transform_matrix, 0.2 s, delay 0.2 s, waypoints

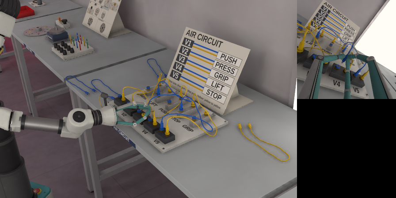R 188 -691 97, 77 -63 -13, -63 -78 6, 5, tips 0 -11 198, 6 5 197, -2 7 197. Base. Camera -1042 -1351 902, 78 41 -48, 43 -90 -7
matrix: 0.135 -0.629 0.766 0.188 -0.035 -0.775 -0.630 -0.691 0.990 0.058 -0.127 0.097; gripper: 0.005; thumb: 0.000 -0.011 0.198; index: 0.006 0.005 0.197; middle: -0.002 0.007 0.197
base: 0.000 0.000 0.000

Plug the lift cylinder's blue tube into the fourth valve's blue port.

matrix: 0.129 -0.641 0.757 0.188 -0.041 -0.766 -0.642 -0.691 0.991 0.052 -0.125 0.090; gripper: 0.014; thumb: 0.000 0.008 0.191; index: -0.013 -0.008 0.187; middle: 0.014 -0.008 0.188
